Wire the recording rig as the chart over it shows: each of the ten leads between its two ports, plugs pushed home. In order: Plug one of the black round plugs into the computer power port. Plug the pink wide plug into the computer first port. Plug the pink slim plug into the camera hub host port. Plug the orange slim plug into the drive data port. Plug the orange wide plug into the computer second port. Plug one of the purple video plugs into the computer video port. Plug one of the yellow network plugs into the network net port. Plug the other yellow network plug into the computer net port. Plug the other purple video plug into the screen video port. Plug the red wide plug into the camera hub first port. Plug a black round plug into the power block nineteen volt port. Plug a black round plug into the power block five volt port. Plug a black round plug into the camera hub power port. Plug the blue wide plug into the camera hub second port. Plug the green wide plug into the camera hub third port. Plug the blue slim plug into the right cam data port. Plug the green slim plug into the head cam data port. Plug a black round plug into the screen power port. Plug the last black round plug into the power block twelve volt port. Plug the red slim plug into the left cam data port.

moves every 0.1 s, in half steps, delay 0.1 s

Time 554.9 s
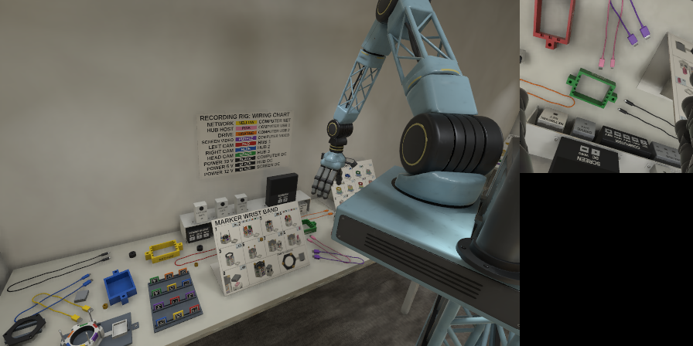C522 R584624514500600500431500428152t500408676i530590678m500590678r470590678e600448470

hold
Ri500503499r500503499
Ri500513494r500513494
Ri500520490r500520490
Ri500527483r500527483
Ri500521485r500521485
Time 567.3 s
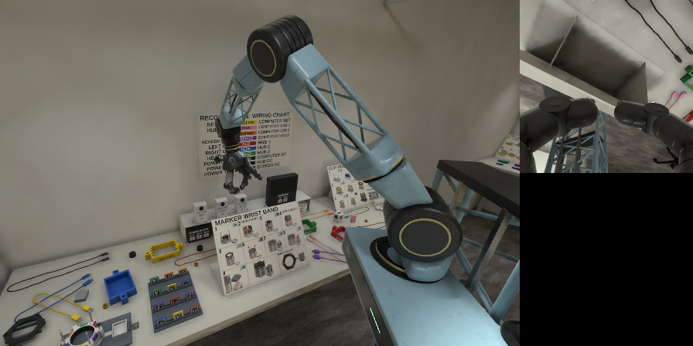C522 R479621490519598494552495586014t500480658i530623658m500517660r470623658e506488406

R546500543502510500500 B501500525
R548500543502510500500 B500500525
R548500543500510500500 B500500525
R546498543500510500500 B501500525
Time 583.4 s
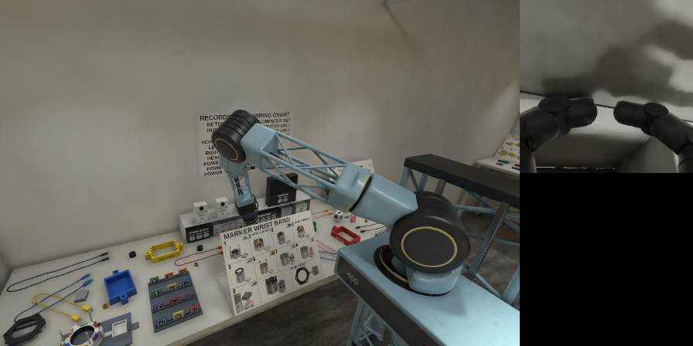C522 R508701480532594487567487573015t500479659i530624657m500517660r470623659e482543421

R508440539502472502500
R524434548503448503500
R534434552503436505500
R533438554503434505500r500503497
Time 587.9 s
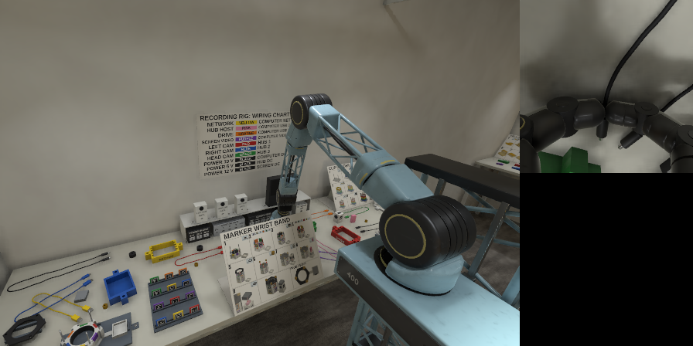C522 R532706526498598521418486555000t500486657i530621661m500508659r470620662e541531469

Rt500502499i500492506m500497499r500492505
R500496500t500501499m500498499r500493505
R500490500r500495503
R500482500i500499500r500499501
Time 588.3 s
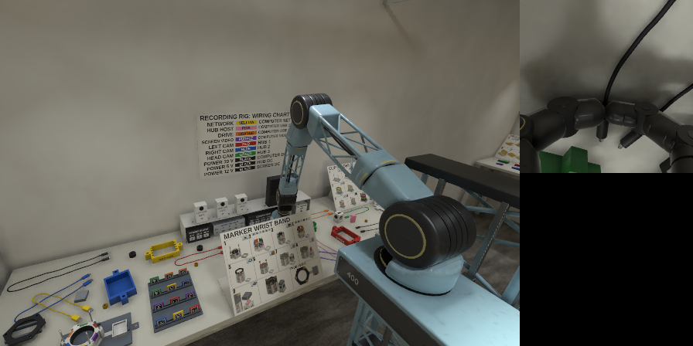C522 R531705526498598521418486555000t500487657i530611668m500508659r470610668e541530469

R500472500i500501499r500501499
R502466500i500500499
R502462500
R500466498
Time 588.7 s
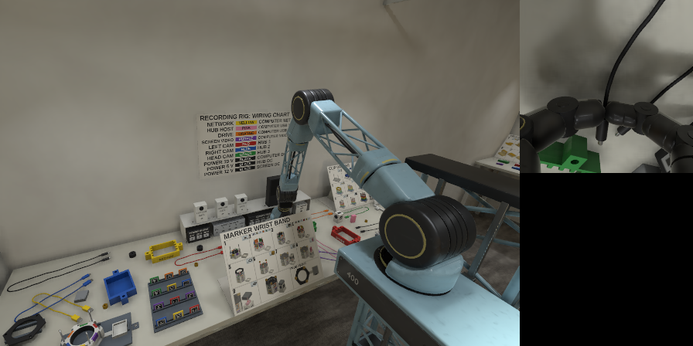C522 R531701526497598521418486555000t500486657i530611668m500508659r470609669e542526467

R500480498
hold
hold
Rt500501500r500501499
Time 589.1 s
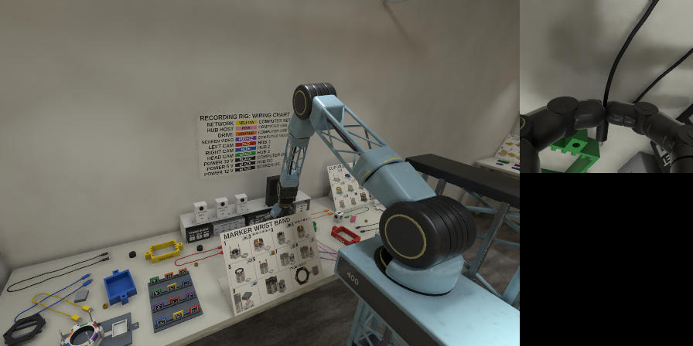C522 R532695525497598521418486555000t500487657i530610668m500508659r470609668e542522465

R500492500t500502499m500497498
R500458500t500503498i500496503m500494497r500496502
R500420500500498500500t500504498i500494504r500493504
R501396504502492500500i500493504m500493496r500493504
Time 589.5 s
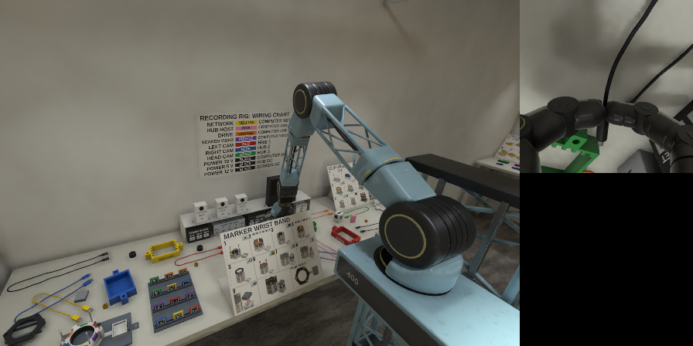C522 R532692526497598521418486555000t500487657i530609668m500508659r470609668e542519464

R502390511502486498500i500492505r500494504
R501384516503482497500t500505498i500492504m500492496r500494504
R499380516503480495500t500506497i500493504m500490495r500493504
R497378516505478495500t500507496i500495502m500489493
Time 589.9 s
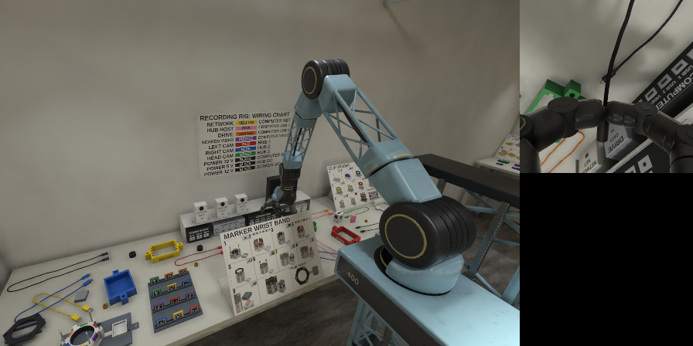C522 R532669528496597523413486547000t500487657i530600674m500508659r470601673e546502454

R497378516505476497500t500508495m500487492
R498378518505476497500t500509495m500485491r500498501
R498376520505476497500
R496374518505478497500e531442443
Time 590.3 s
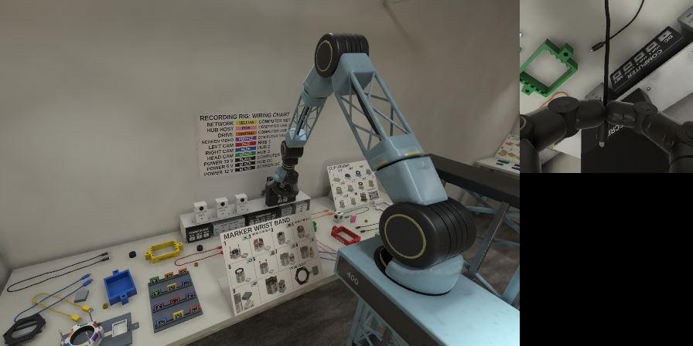C522 R531646531495597526406486532000t500487657i530595676m500508660r470596676e553486443

R499374516507478497500t500510495
R499372516507476497500
R501370516506476499500
R500372518506476499500
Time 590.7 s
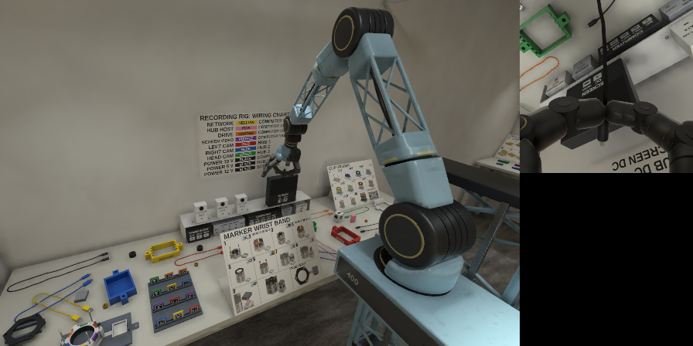C522 R531615535492595530402487513000t500488658i530595676m500508660r470595676e561474430

R500374518506478499500
R499376516506478499500e520470453
R497376516506476499500e512474455
R497376516506476499500e506478460
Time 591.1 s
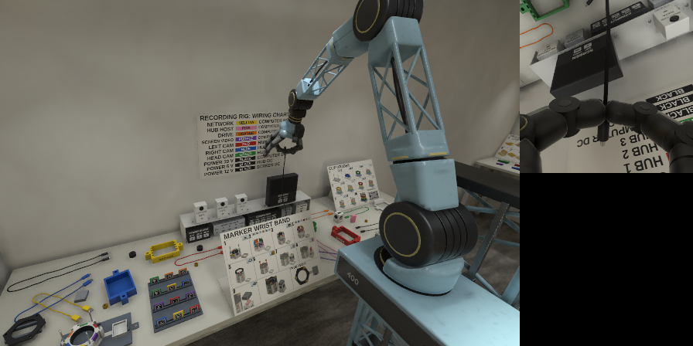C522 R531588539487594533401488495000t500488658i530595676m500508660r470595677e568465420

R498376520506476501500e511482468
R498376520506476501500e507488475
R500376520506478501500e507490479
R496378518506478501500
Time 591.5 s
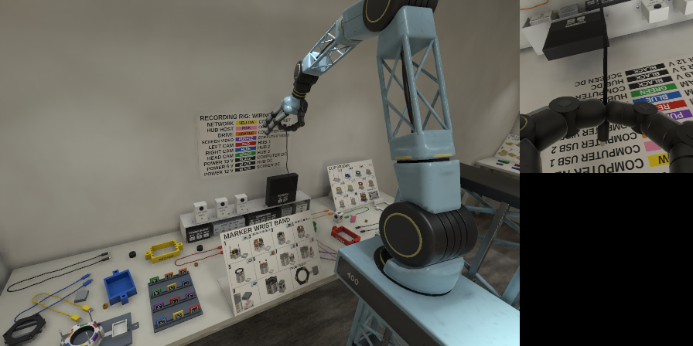C522 R530561542481592534404489476000t500488658i530595676m500508660r470595677e570461412

R495380515506478501500e506494489
R487394505506480501500e497496487
R469412491503484503500e495494485
R442438473503488503500
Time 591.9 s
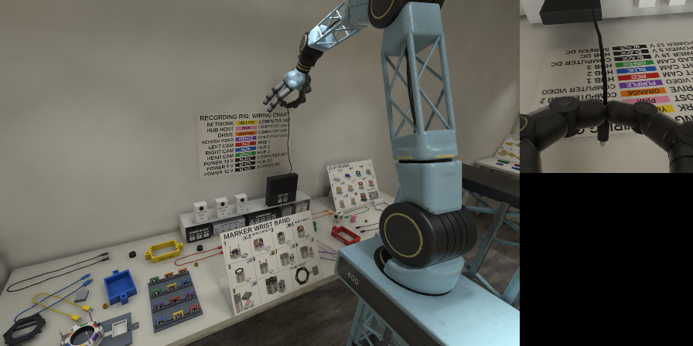C522 R528536545474590535409489460000t500488658i530595676m500508661r470595677e571460409

R425462459502492500500
R407484445t500507496i500499501m500488493r500499500
R397494437t500505497m500492495
R394500430
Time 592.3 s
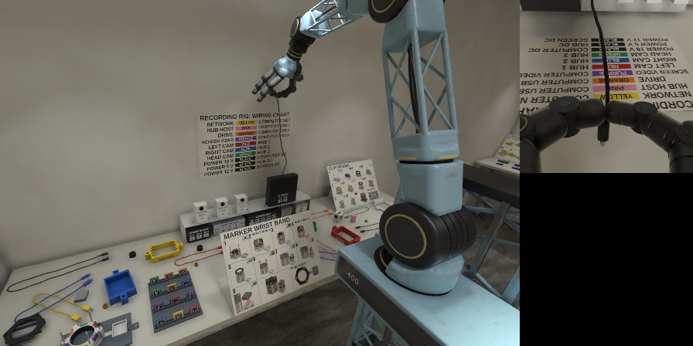C522 R513526537471590534412489454000t500488658i530595676m500508661r470594677e569458403

R395498428t500506497m500491495
R395500426t500505497m500492495
R393500426m500491495
R393500428t500506496m500490494
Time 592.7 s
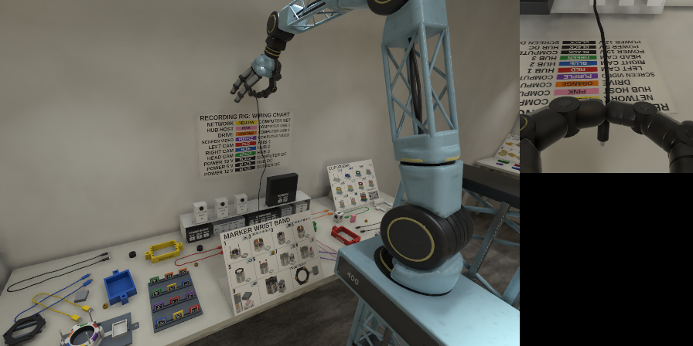C522 R490526522472590534412489455000t500488658i530594677m500508661r470594677e565456396

R392496430t500507496m500488493r500501500
R392496430t500508495i500501499m500487492
R392498430t500509495m500485491
R392498430t500510494m500484490
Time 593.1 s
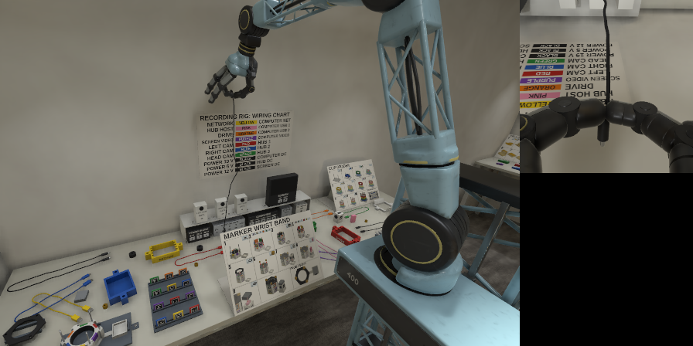C522 R467526506472590534412489455000t500488658i530594677m500508661r470595676e559456392

R394500430
R397498429
R399498429
R398498431
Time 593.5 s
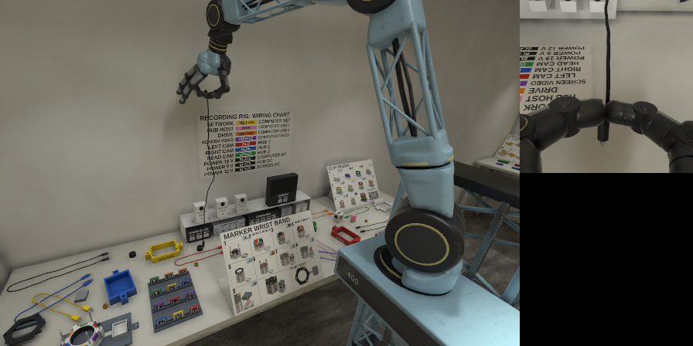C522 R444525491472590534411489455000t500488658i530595676m500508661r470595677e550458390

R396500433
R394500432t500509494i500499501m500486491r500499500e447524501
R392498430t500508495m500487492
R394498430m500486491
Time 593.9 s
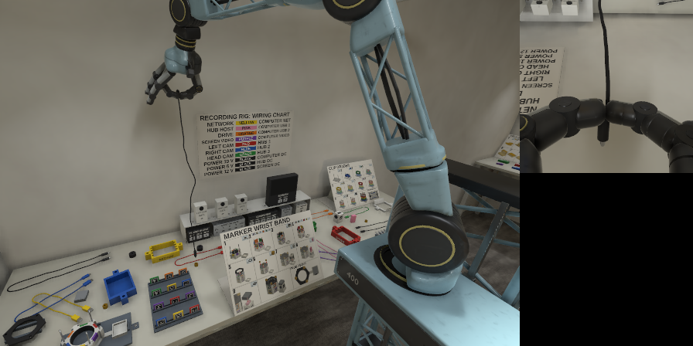C522 R425525478472590534412489455000t500488658i530595676m500508661r470595677e539463390

R395500428t500510494m500485490
R392502430t500509494m500486491
R394504432502498502500t500510494m500485490
R394504430t500509494m500486491
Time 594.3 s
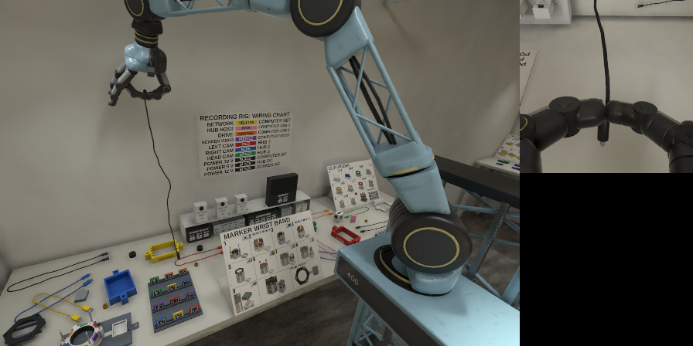C522 R399525461472590534411489455000t500488658i530594677m500508661r470594677e523471389

R402502434t500510494m500485490
R437500458m500484490
R479500485
R504496501500500502500
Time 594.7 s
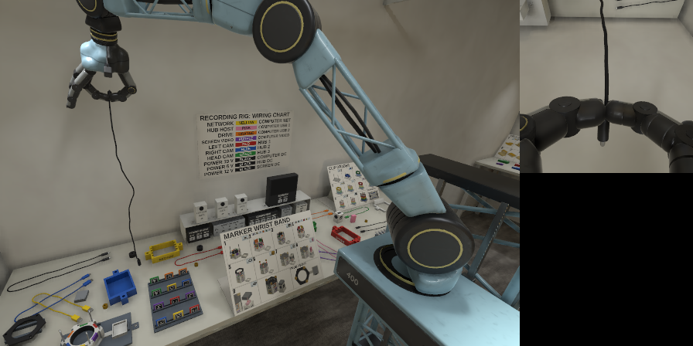C522 R379526448472590534412490454000t500488658i530594677m500508661r470594677e508481386

Rt500507496m500488493
Rt500505497m500492495
B499500500
B493500500
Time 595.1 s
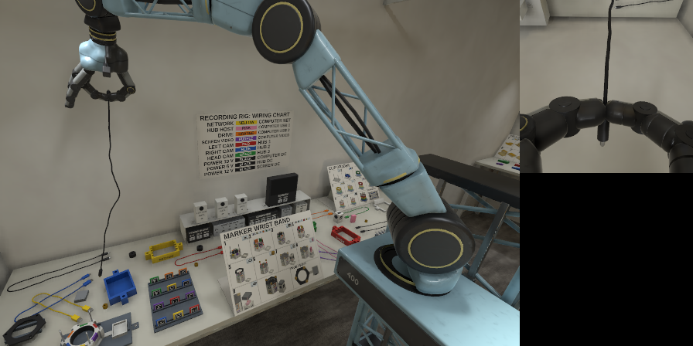C522 R380526448471589534412489454000t500488658i530594677m500508661r470594677e508481386

B482500501
B470500502
R505496503 B460500502
B451500503
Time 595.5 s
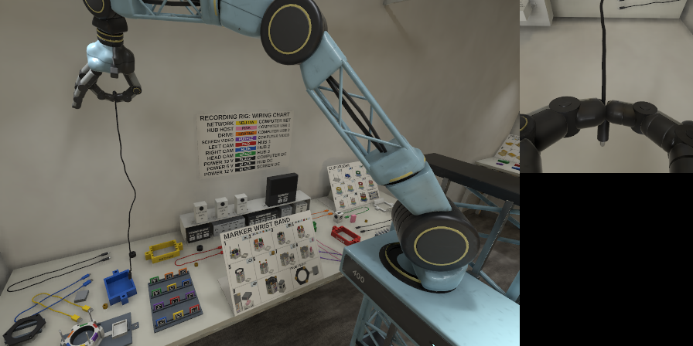C522 R386526450471589534412489454000t500488658i530594677m500508661r470594677e514481389

B443500503
B437500503
B434500504
B434500504
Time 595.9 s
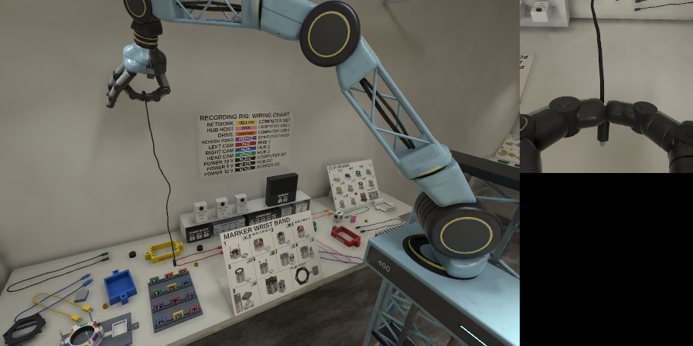C522 R406526459471589534412489453000t500488658i530594677m500508661r470594677e535481399

B436500504
B439500504
B445500503
B454500502
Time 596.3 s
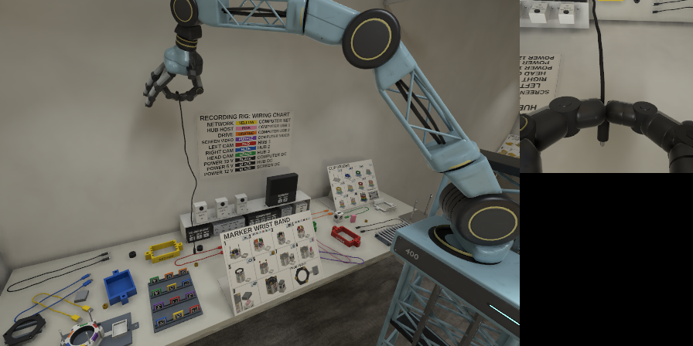C522 R430526469470589533413489452000t500488658i530594677m500508661r470594677e559481410

B465500502
B476500502
B488500501
hold
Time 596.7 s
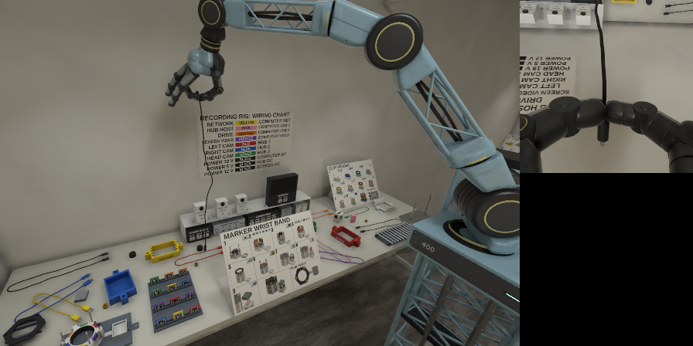C522 R443525475470589533413488452000t500488658i530594677m500508661r470594677e573481417

hold
hold
hold
hold
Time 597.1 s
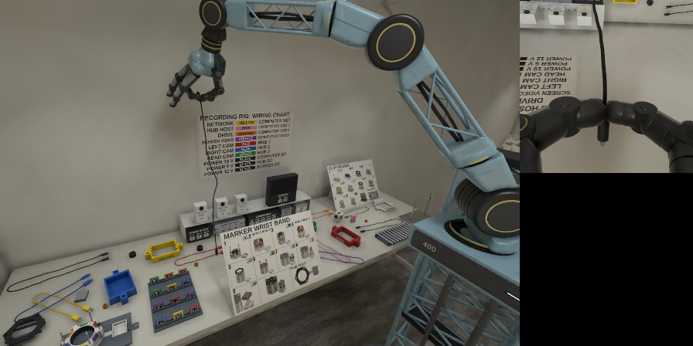C522 R444526475470589533413489452000t500488658i530594677m500508661r470594677e574481417

hold
hold
hold
hold
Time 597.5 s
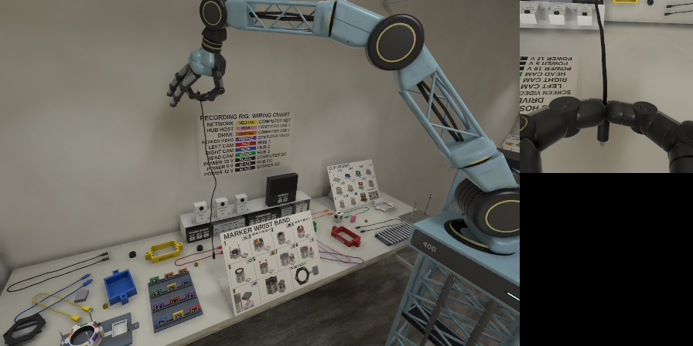C522 R444526475470589533413489452000t500488658i530594677m500508661r470594677e574481417

R502502502
R504520517500502500500
R509538533500504500500
R509552533500504500500
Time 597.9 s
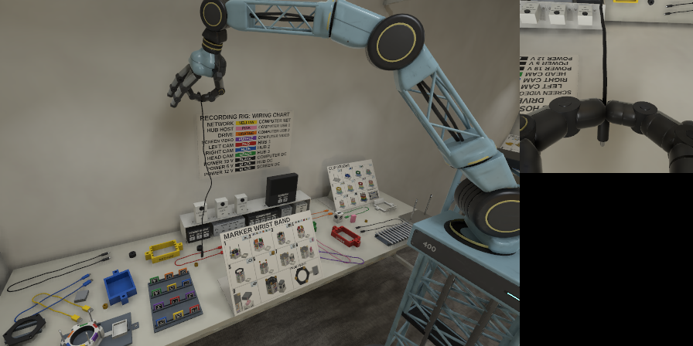C522 R445527477470589534413489452000t500488658i530594677m500508661r470594677e574481418

R505558524
R509562508t500506496i500501499m500490494r500501500
R513568497t500507496m500489493
R525570487t500508495m500487492
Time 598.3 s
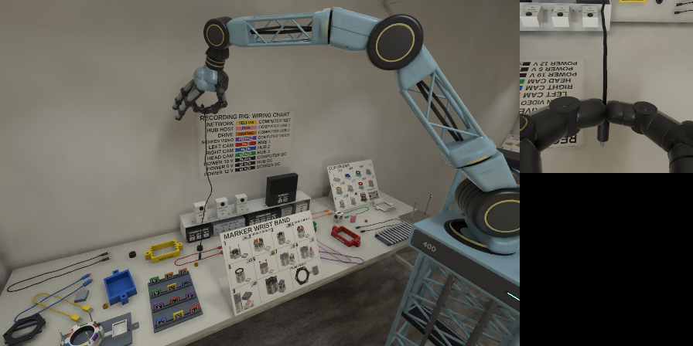C522 R446538482471589534412489454000t500488658i530594677m500508661r470594677e575481419

R537572479500502500500t500509494m500486491
R555570473t500510494m500484490
R567572471
R575572475
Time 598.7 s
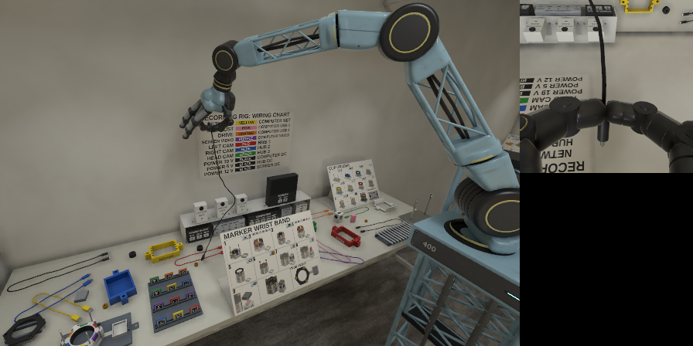C522 R452554479471589534412489455000t500488658i530595676m500508661r470595676e581475415

R578574482
R577574492
R578574500i500499500m500485490r500499500
R576576508m500484490
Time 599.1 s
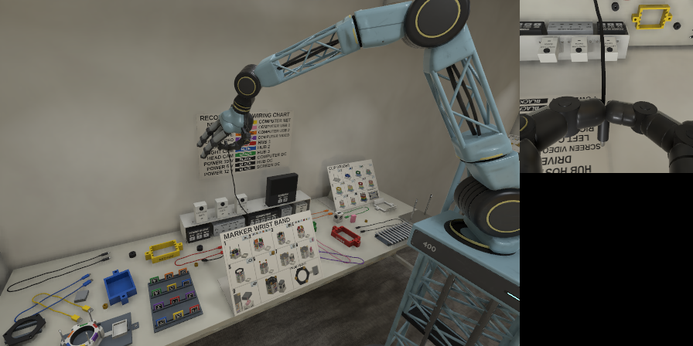C522 R468569474471589535412489454000t500488658i530595676m500508661r470595676e591468411

R574578516
R575578524
R576576528
R575576530t500508496i500500501m500488493
